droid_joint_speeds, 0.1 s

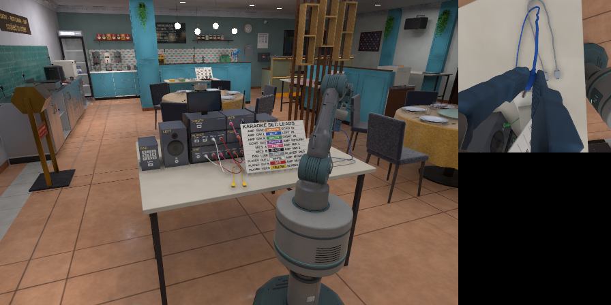R joints 41 28 78 4 74 -107, 492 -384 1025, 5 4 -100, -91 42 -3, 10. Torso joints 67. Base. Camera -1010 593 1511, 92 -18 -36, -19 -98 -1

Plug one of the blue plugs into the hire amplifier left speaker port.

[0.00, 0.00, 0.00, 0.00, 0.00, 0.00, 1.00, 0.000, 0.000, 0.000, 0.00]
